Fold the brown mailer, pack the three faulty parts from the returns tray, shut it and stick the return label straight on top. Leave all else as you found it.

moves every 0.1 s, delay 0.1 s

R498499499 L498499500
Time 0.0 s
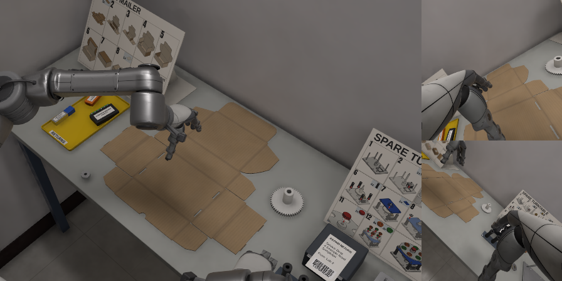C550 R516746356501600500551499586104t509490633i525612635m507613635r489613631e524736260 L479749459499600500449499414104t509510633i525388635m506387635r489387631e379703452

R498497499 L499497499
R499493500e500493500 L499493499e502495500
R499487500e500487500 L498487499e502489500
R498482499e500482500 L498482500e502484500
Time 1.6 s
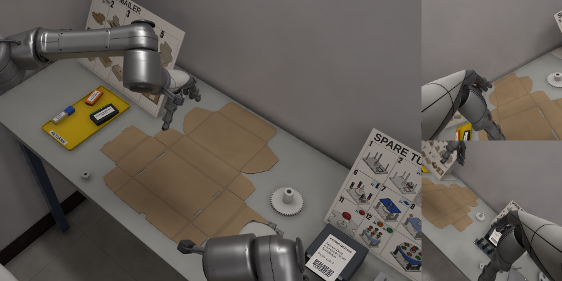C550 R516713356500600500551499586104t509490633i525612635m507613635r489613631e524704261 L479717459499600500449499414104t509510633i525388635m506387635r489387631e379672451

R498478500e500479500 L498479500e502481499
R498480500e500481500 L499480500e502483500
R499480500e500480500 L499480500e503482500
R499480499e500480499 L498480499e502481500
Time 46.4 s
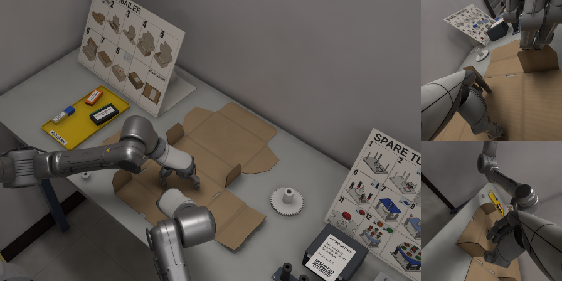C550 R476777417520590540429485569020t516534633i526570635m506571635r489543571e488770304 L475793454500600501400500506053t511497634i516402636m507453580r489457571e367768448

R498523499505502495500t500510497i499494499m500494498r500500498
R497523498505501495500t500500501i500499500m500499500r500500501e478514487
R498515498t499497501i500502501m500501501r500500501e485510492 Li500497499
Ri501503501 Lt500497500i500501500
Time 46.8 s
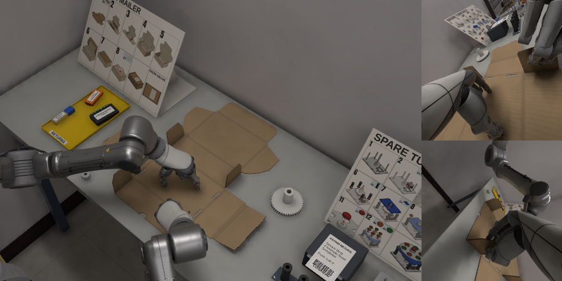C550 R476786417526586545430485569019t516534634i525568635m507569635r489543571e480776298 L475793454500600500400500506053t511497634i516402636m507453580r489457571e367768448

Ri500501500 Lt500490500i500508500m500500497r500499498
Lt500485500i500513501r500500497
Lt500491500i500509500m500500496r500500497
Lt499497500i500506500m500500497r500500497
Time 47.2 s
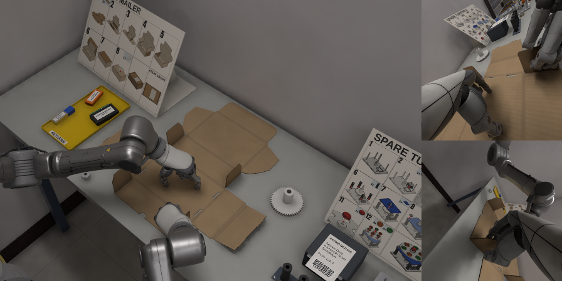C550 R476786417526586545430485570022t515531634i525569635m507570635r489543571e480776298 L476793454500600500400500506044t512489634i516404636m507453577r489457569e368767449

Lt499502500i500503500m500500497r500500497
R499500502 Lt499503500i500502501m500500497r500500497
Lt499504500i500501501r500499498
L496508501i500500501m500499499r500499500
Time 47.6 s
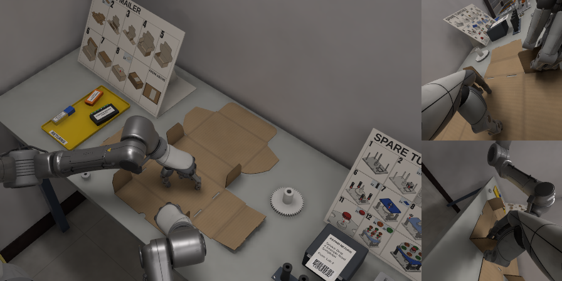C550 R476786417526586545430485570022t515531634i525569635m507570635r489543571e480776299 L476793454499600501400499506045t512490634i516404636m507453574r489456565e368767449

Lt499503500m500499501r500500501
R500499500 Lm500500503r500500502
Rt501503500i500498500m500497500 Lt499503500i500500499r500500502
Rt501506500i500496500m500495500 Lm500500503r500500502
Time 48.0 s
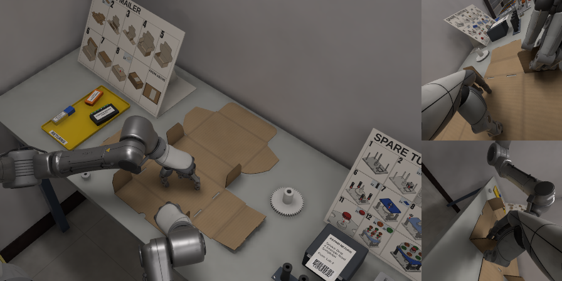C550 R476786417526586545430485570021t515532634i525569635m507570635r489543571e480776299 L475793454500600500400500506048t512492634i516403636m507453576r489456567e367767449

Ri500496500m500495500 Lr500501502
Rt501505500i500496500m500495500
Rt501504500i500496500m500495500 Li500500501m500500501r500500501
Rt501504500i500496500m500495500 Lr500500501
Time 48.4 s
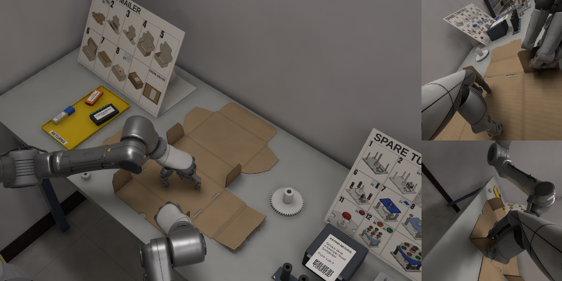C550 R476786417526586545430485570010t516538634i525564635m507564636r489543571e480776299 L476793454499600501400499506049t511493634i516403635m507453577r489457569e368767449

Rt501504500i500495500m500495500 Lt499503500
Rt501504500i500495500m500495500
Ri500495500m500495500
Rt500501500m500498499
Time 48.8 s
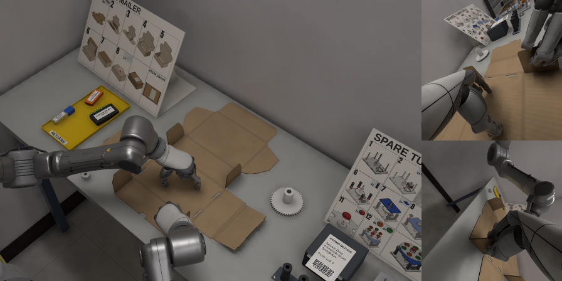C550 R476786417526586545430485570001t517541635i526559635m507559636r489543571e480776299 L475793454499600500400499506050t511494634i516403635m507453578r489457569e367767449

Rt501507498i499498499m500497498r500500499 Lm500500501
Rt501514495i499496498m499494496r500500497
Rt502519493i498494497m499492496
Rt502517493r500500497
